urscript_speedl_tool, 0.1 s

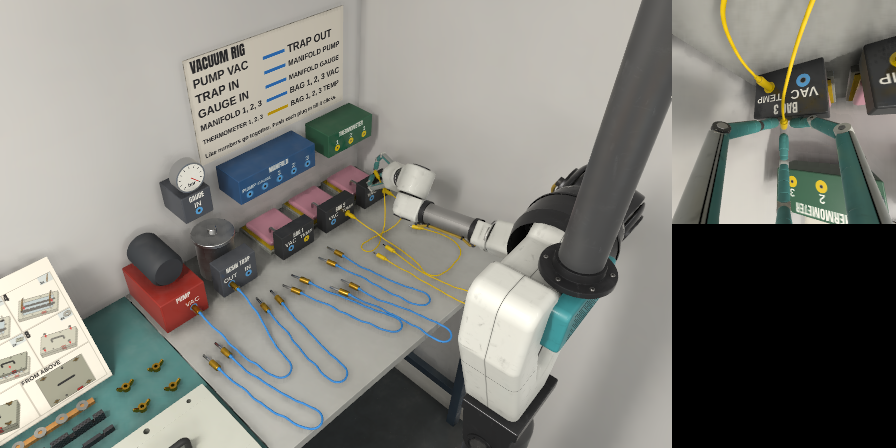R 122 1005 1434, -27 50 82, -90 -43 -4, 19, tips 0 -16 199, 13 9 199, -14 8 199. Base. Camera 1101, 0 64 77, 100 0 0

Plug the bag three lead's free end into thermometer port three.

speedl(in_tool([0.000, 0.000, 0.000, 0.00, 0.00, 0.00]), a=5)
rq_move(250)
set_thumb([0.000, 0.043, -0.020])
set_index([-0.051, -0.030, -0.020])
set_middle([0.053, -0.032, -0.020])
set_base([0.000, 0.000, 0.00])
